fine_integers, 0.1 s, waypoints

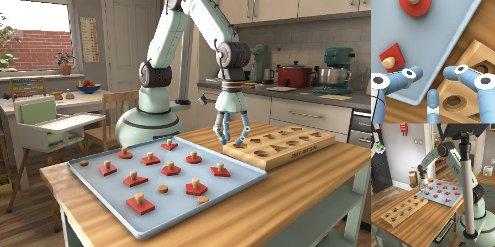R 497 -58 965, 0 0 -100, 3 100 0, 33, tips 0 -24 146, 21 12 147, -21 12 146. Base. Camera 1022 -637 1224, -76 59 -26, 61 79 0
49702,-5799,96503,460,31394,60,3275,0,-2429,14644,2100,1227,14653,-2117,1233,14625,0,0,0

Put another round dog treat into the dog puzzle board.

50727,-13387,96544,562,31387,-67,3218,0,-2346,14642,2107,1242,14648,-2124,1249,14621,24,-8,-5
